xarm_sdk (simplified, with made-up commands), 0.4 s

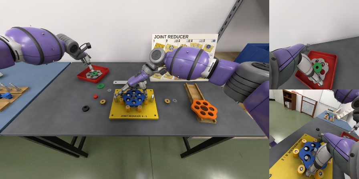R 491 -5 53, -26 -1 -97, -6 100 1, 96, tips 12 -9 123, 27 143 98, 5 120 123, -10 35 63. L 737 298 88, 11 -20 -97, -91 -42 -1, 96, tips 14 7 124, 27 -143 98, 4 -135 117, -10 -35 63. Base. Head 0 45. Camera 182 0 417, 71 0 -71, 0 -100 0
right.set_servo_cartesian([490.7, -5.2, 53.4, 179.4, -15.1, -176.4])
right.set_gripper_position(850)
right.move_thumb(11.7, -9.1, 123.3)
right.move_index(26.9, 143.3, 97.5)
right.move_middle(4.7, 119.8, 123.1)
right.move_ring(-9.9, 34.6, 63.2)
left.set_servo_cartesian([736.7, 297.6, 87.9, -179.2, -12.9, -65.6])
left.set_gripper_position(850)
left.move_thumb(14.2, 7.4, 124.4)
left.move_index(26.6, -142.7, 98.2)
left.move_middle(4.3, -135.1, 116.7)
left.move_ring(-9.8, -34.7, 63.4)
base.move(0.0, 0.0, 0.0)
head.move(0.0, 45.0)

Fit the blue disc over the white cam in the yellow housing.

right.set_servo_cartesian([490.8, -5.4, 47.0, 179.4, -15.1, -176.4])
right.move_thumb(11.0, 1.9, 125.5)
right.move_index(27.0, 144.4, 96.0)
right.move_middle(5.2, 107.4, 126.8)
right.move_ring(-9.9, 35.1, 63.9)
left.set_servo_cartesian([736.7, 297.7, 87.4, -179.2, -12.9, -65.6])
left.move_thumb(13.8, 8.0, 124.3)
left.move_index(26.8, -144.2, 95.7)
left.move_middle(4.4, -135.1, 116.7)
left.move_ring(-9.8, -34.6, 63.4)
head.move(0.1, 44.9)
